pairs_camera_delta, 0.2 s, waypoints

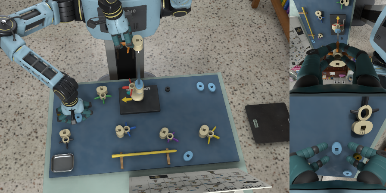R -276 86 1330, 0 53 85, -97 19 -12, 40, tips 19 -28 112, 19 28 113, -19 28 112, -19 -28 112. L -64 -181 1089, 20 50 84, -9 -84 53, 2, tips 19 9 129, 19 -9 129, -19 -16 131, -19 16 131. Base. Camera 1219, 1 -53 -85

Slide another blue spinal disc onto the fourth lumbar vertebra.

R: position x=+2 y=+0 z=+0 grip=+1 thumb thumb_x=+0 thumb_y=+0 thumb_z=+1 index index_x=+0 index_y=+1 index_z=+0 middle middle_x=+0 middle_y=+0 middle_z=+0 ring ring_x=+0 ring_y=+0 ring_z=+0 | L: position x=+2 y=+0 z=+0 grip=-2 thumb thumb_x=+0 thumb_y=-11 thumb_z=-5 index index_x=+0 index_y=+18 index_z=-9 middle middle_x=+0 middle_y=+29 middle_z=-16 ring ring_x=+0 ring_y=-28 ring_z=-15 | base forward=+0 left=+0 turn_left=+0.0
